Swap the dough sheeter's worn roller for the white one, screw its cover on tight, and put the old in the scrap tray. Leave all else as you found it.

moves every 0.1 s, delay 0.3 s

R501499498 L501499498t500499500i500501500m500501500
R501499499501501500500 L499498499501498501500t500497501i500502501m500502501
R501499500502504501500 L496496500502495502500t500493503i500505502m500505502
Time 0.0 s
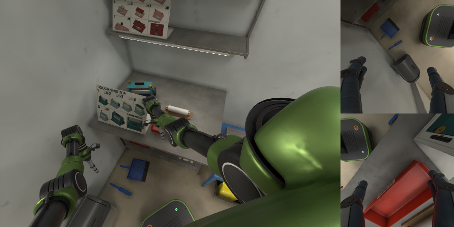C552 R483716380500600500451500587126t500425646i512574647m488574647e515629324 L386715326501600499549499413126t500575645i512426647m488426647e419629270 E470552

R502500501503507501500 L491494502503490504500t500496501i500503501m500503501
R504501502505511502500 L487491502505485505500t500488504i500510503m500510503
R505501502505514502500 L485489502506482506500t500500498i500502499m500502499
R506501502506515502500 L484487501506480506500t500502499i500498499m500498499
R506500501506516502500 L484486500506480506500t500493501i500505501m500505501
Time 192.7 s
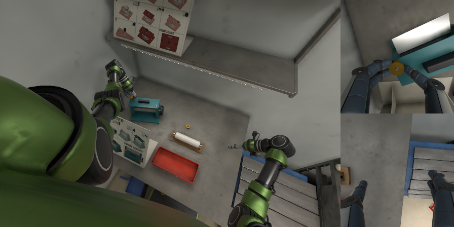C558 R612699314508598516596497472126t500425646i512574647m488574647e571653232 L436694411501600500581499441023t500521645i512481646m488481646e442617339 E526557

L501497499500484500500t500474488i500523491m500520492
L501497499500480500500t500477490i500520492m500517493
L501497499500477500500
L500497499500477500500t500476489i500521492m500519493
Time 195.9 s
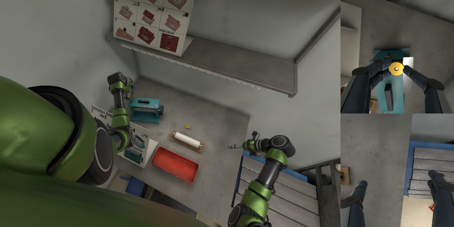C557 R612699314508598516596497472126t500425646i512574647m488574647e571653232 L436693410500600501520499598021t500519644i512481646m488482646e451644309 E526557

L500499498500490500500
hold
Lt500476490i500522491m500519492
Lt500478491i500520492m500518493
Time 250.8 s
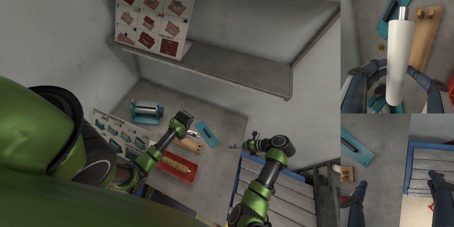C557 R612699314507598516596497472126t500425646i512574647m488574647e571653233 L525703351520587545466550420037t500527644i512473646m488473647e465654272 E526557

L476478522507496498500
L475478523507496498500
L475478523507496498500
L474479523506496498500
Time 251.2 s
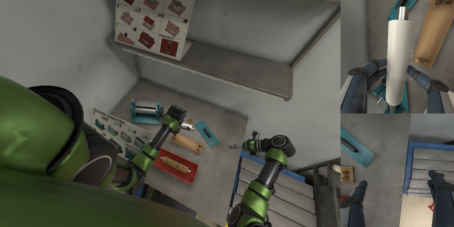C557 R612699314507598516596497472126t500425646i512574647m488574647e571653233 L517696359520583552471556422037t500527644i512473646m488473647e463655271 E526557

L474482522505496498500
L473486522504496498500
L471491522502496499500
L469495522501496500500
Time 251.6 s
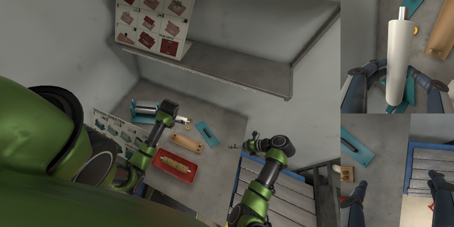C557 R612699314507598516596497472126t500425646i512574647m488574647e571653233 L508690367519579559476562425037t500527644i512473646m488473647e463655272 E526557

L467497521500496500500
L467498520500496500500
L467497520500496500500
L467498520500496501500
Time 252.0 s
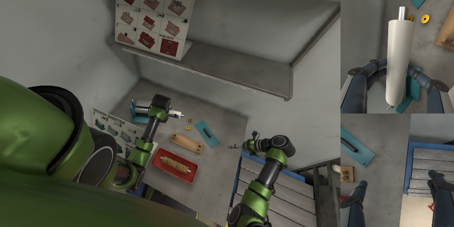C557 R612699314507598516596497472126t500425646i512574647m488574647e571653233 L500688374518578560479563425037t500527644i512473646m488473647e463654274 E526557

L467498521500496501500
L467497521500496501500
L468497520500496500500
L468497520500496500500t500465484i500530488
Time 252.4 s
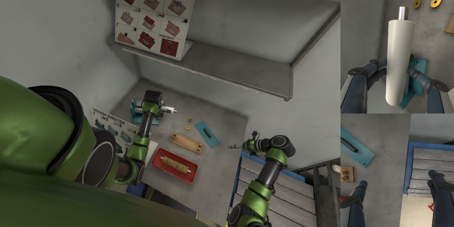C557 R612699314507598516596497472126t500425646i512574647m488574647e571653232 L487688382515578561483563424037t500527644i512473646m488473647e463654279 E526557

L467497520500496500500
L467497521500496501500
L467497521500496501500
L468498521500496500500
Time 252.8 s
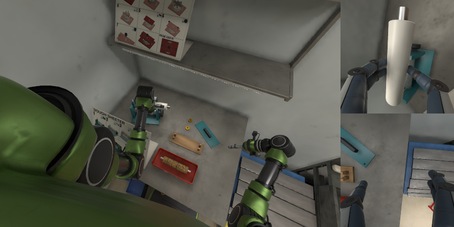C557 R612699314507598516596497472126t500425646i512574647m488574647e571653232 L476687390512578561486562423037t500527644i512473646m488473647e462653284 E526557

L469500520499497500500
L473507516497497501500
L477513512495498501500
L484517506493498501500
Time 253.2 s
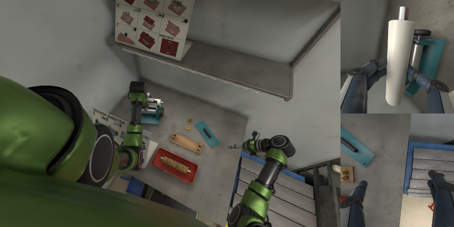C557 R612699314508598516596497472126t500425646i512574647m488574647e571653232 L465687398509579561490562422037t500527644i512473646m488473647e461651291 E526557

L490517503493499501500
L496515500493500501500
L498513499494500501500
L500511498495500501500
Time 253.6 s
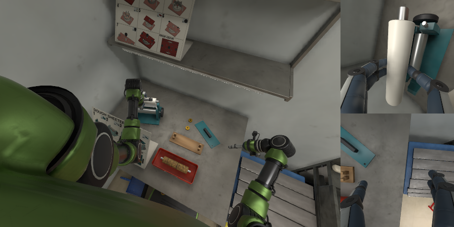C557 R612699314508598516596497472126t500425646i512574647m488574647e571653232 L459693401507583555491556418037t500527644i512473646m488473647e459649298 E526557

L500509498496500501500
L500505499
hold
hold
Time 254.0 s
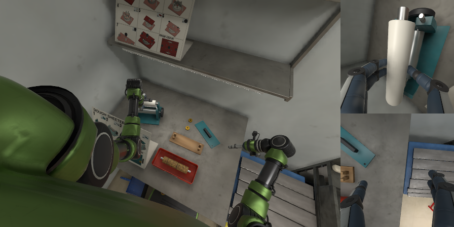C557 R612699314508598516596497472126t500425646i512574647m488574647e571653232 L458698401507586550490550414037t500527644i512473646m488473647e459648301 E526557

hold
hold
hold
L501498498
L501498497
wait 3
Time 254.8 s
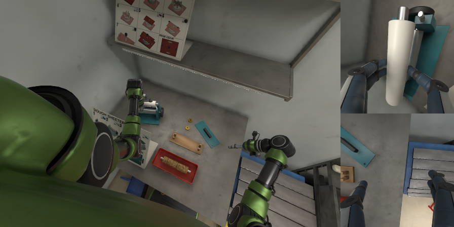C557 R612699314508598516596497472126t500425646i512574647m488574647e571653232 L458699401506587549490550414037t500527644i512473646m488473647e459648301 E526557

L500500499499500500500
L500501499498500500500
L500502500
L500503499498500500500
L500503499497500501500
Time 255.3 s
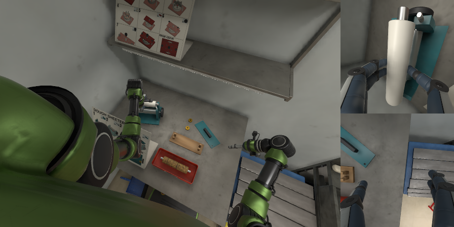C557 R612699314508598516596497472126t500425646i512574647m488574647e571653232 L458699401506587548490549413037t500527644i512473646m488473647e459648302 E526557

L501503499
L501503499497500501500
L501504498
L500502498498500500500
